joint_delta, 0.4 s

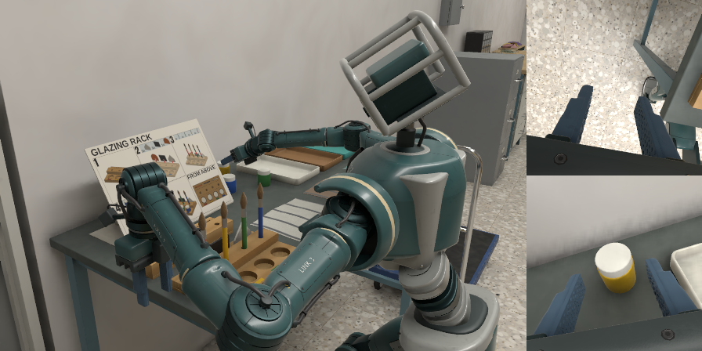R joints 88 34 -96 58 46 -37 -124, 776 -300 80, 86 -9 -51, -10 -100 0, 64. L joints 109 100 -85 114 97 -113 -164, 289 481 135, 0 0 -100, 1 -100 0, 44. Torso joints 258. Base. Camera -287 925 614, 56 -75 -35, -80 -60 -1

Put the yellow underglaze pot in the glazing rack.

R484465501425527543463503 B500500500
